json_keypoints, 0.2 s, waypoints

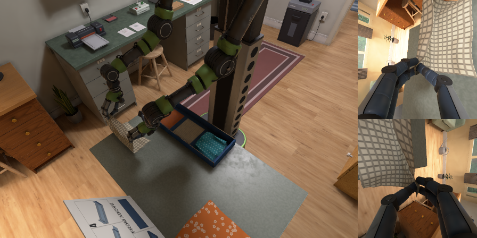R 665 -174 105, 69 18 -70, 71 3 70, 0, tips 0 -5 146, 12 5 147, -12 6 148. L 652 41 104, 65 -42 -63, -71 -4 -71, 0, tips 0 5 147, 12 -6 147, -12 -5 148. Base. Camera 828 678 950, -38 -52 -77, -75 65 -7
{"right": {"points": [583.0, -194.9, 189.5, 658.4, -173.9, 98.0, 672.6, -173.2, 112.0], "thumb": [0.0, -5.4, 146.1], "index": [11.5, 5.4, 147.4], "middle": [-11.5, 5.8, 147.7]}, "left": {"points": [573.8, 91.0, 179.4, 645.1, 40.5, 96.5, 659.2, 41.2, 110.7], "thumb": [0.0, 4.7, 147.0], "index": [11.5, -6.1, 147.4], "middle": [-11.5, -4.7, 148.1]}, "base": [0.0, 0.0, 0.000]}

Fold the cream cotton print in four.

{"right": {"points": [568.6, -197.3, 181.3, 642.8, -175.3, 89.0, 657.2, -174.3, 103.0], "thumb": [0.0, 4.6, 141.5], "index": [11.5, -2.6, 143.5], "middle": [-11.5, -2.9, 144.2]}, "left": {"points": [556.5, 88.8, 172.0, 626.7, 38.5, 88.0, 641.3, 39.5, 102.2], "thumb": [0.0, -6.5, 141.7], "index": [11.5, 1.4, 144.2], "middle": [-11.5, 5.1, 143.9]}, "base": [0.0, 0.2, 0.000]}
